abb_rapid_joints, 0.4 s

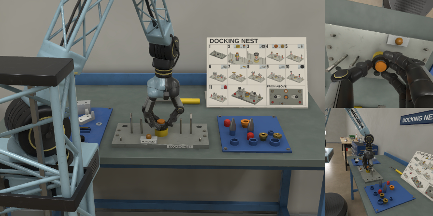R joints 48 26 23 122 -14 35 -117, 536 -250 60, 1 4 -100, -20 98 3, 42, tips 0 -29 175, 30 18 176, 0 37 179, -30 18 175. Torso joints 478. Base. Camera -911 -462 750, 91 13 -40, 14 -99 -1
MoveAbsJ [48.4,26.3,23.2,121.7,-13.9,35.0,-117.3], vmax, fine, tool0;
g_MoveTo 42.4;
Set_thumb [0.0,-29.0,175.3];
Set_index [30.3,18.2,175.8];
Set_middle [0.0,36.7,179.2];
Set_ring [-30.3,17.6,175.4];
Set_torso [478.3];
Set_base [0.0,0.0,0.0];

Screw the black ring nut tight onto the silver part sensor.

MoveAbsJ [43.4,25.2,17.5,122.5,-10.7,33.1,-100.1], vmax, fine, tool0;
g_MoveTo 27.4;
Set_thumb [0.0,-9.4,168.9];
Set_index [30.3,14.8,174.8];
Set_middle [0.0,9.8,171.1];
Set_ring [-30.3,16.6,175.4];
Set_base [-0.2,0.0,0.0];
